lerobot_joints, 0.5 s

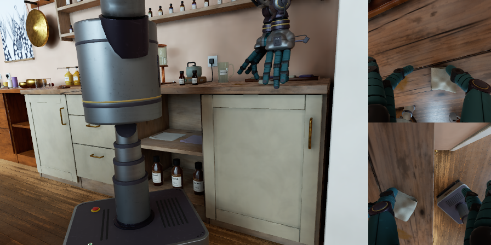R joints -30 66 -40 90 31 33 119, 759 -105 927, 7 3 -100, -71 -70 -7, 202, tips 0 -119 232, 37 165 206, 0 117 235, -37 164 207. L joints -26 71 -37 72 15 48 118, 815 104 944, -1 7 -100, 46 -88 -7, 103, tips 0 67 232, 37 -160 210, 0 -65 234, -37 -164 207. Torso joints 241. Camera -14 -1203 992, 24 95 -20, 97 -25 -5
{"right_j1.pos": -29.7, "right_j2.pos": 65.8, "right_j3.pos": -39.7, "right_j4.pos": 90.2, "right_j5.pos": 31.4, "right_j6.pos": 33.2, "right_j7.pos": 118.8, "right_grip.pos": 100, "right_thumb_x.pos": 0.0, "right_thumb_y.pos": -119.3, "right_thumb_z.pos": 232.1, "right_index_x.pos": 36.8, "right_index_y.pos": 164.6, "right_index_z.pos": 206.1, "right_middle_x.pos": 0.0, "right_middle_y.pos": 117.2, "right_middle_z.pos": 234.7, "right_ring_x.pos": -36.8, "right_ring_y.pos": 164.1, "right_ring_z.pos": 206.7, "left_j1.pos": -25.8, "left_j2.pos": 70.6, "left_j3.pos": -36.7, "left_j4.pos": 71.9, "left_j5.pos": 14.5, "left_j6.pos": 47.9, "left_j7.pos": 117.7, "left_grip.pos": 51, "left_thumb_x.pos": 0.0, "left_thumb_y.pos": 66.8, "left_thumb_z.pos": 231.8, "left_index_x.pos": 36.8, "left_index_y.pos": -160.5, "left_index_z.pos": 210.0, "left_middle_x.pos": 0.0, "left_middle_y.pos": -64.7, "left_middle_z.pos": 234.4, "left_ring_x.pos": -36.8, "left_ring_y.pos": -163.8, "left_ring_z.pos": 206.8, "t1.pos": 241.0}

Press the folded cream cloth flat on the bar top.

{"right_j1.pos": -29.5, "right_j2.pos": 66.0, "right_j3.pos": -39.6, "right_j4.pos": 90.2, "right_j5.pos": 31.5, "right_j6.pos": 33.1, "right_j7.pos": 118.7, "right_grip.pos": 100, "right_thumb_x.pos": 0.0, "right_thumb_y.pos": -119.2, "right_thumb_z.pos": 232.2, "right_index_x.pos": 36.9, "right_index_y.pos": 165.5, "right_index_z.pos": 205.6, "right_middle_x.pos": 0.0, "right_middle_y.pos": 117.3, "right_middle_z.pos": 234.8, "right_ring_x.pos": -36.9, "right_ring_y.pos": 164.1, "right_ring_z.pos": 206.7, "left_j1.pos": -25.6, "left_j2.pos": 71.0, "left_j3.pos": -36.4, "left_j4.pos": 71.9, "left_j5.pos": 14.4, "left_j6.pos": 47.3, "left_j7.pos": 117.8, "left_grip.pos": 52, "left_thumb_x.pos": 0.0, "left_thumb_y.pos": 67.2, "left_thumb_z.pos": 231.8, "left_index_x.pos": 36.9, "left_index_y.pos": -165.5, "left_index_z.pos": 205.2, "left_middle_x.pos": 0.0, "left_middle_y.pos": -65.1, "left_middle_z.pos": 234.4, "left_ring_x.pos": -36.9, "left_ring_y.pos": -163.4, "left_ring_z.pos": 206.7, "t1.pos": 240.5}
